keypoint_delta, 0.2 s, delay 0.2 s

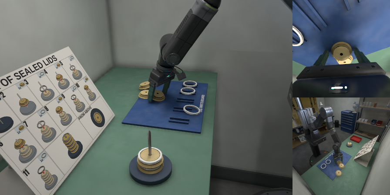R 32 437 919, -21 96 20, -68 0 -73, 84. Base. Camera 1226, -2 44 90, 100 4 0

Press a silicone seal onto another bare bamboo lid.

R498504501497500497503500504 B500500500
